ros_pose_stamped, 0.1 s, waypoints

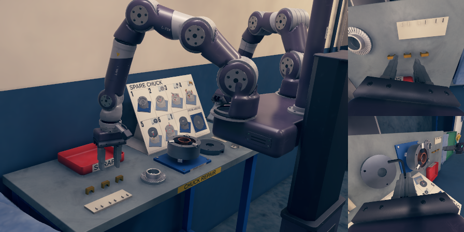R 389 -161 144, -2 71 -71, -1 71 71, 5. L 393 368 86, 0 0 -100, 25 97 0, 42. Base. Camera -486 1050 616, 64 -71 -30, -73 -68 7
right_pose: {position: {x: 0.3885, y: -0.1612, z: 0.1438}, orientation: {x: 0.010, y: -0.924, z: -0.381, w: 0.005}}
right_gripper: {position: 0.0045}
left_pose: {position: {x: 0.3927, y: 0.3682, z: 0.0860}, orientation: {x: 0.126, y: 0.992, z: 0.002, w: 0.001}}
left_gripper: {position: 0.0423}
base: {forward: 0.0000, left: 0.0000, turn_left: 0.000}

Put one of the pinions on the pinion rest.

right_pose: {position: {x: 0.3885, y: -0.1608, z: 0.1440}, orientation: {x: 0.010, y: -0.925, z: -0.380, w: 0.003}}
right_gripper: {position: 0.0000}
left_pose: {position: {x: 0.3849, y: 0.3184, z: 0.1142}, orientation: {x: 0.234, y: 0.972, z: 0.002, w: 0.000}}
left_gripper: {position: 0.0474}
